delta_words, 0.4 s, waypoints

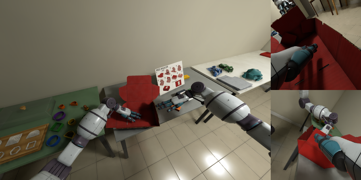R 301 622 446, -13 99 -1, -99 -13 -6, 35, tips 72 128 92, 38 177 119, 6 190 125. L -85 744 431, -1 100 2, -100 -1 -10, 35, tips 72 -128 91, 38 -178 119, 6 -190 126. Base. Head 0 42. Camera 1515, 0 67 74, 100 0 0

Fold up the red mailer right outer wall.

R left 25 down 6 near 1 tipaway 0 open 1t500500500i500500500m500501498 L left 2 down 8 near 1 tipnear 1 tipleft 3 close 15t500500500i500500500m500515514 B500500500
